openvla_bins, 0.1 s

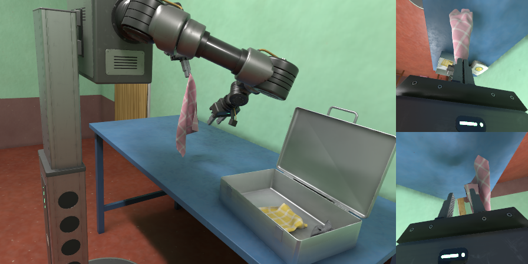R 69 -45 1275, -41 47 78, -86 10 -50, 36. L -44 -254 1326, 25 97 0, 76 -19 62, 2. Base. Camera 541, 8 -95 -29

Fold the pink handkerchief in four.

128 128 128 128 128 128 83 128 128 128 128 128 128 0 128 128 128
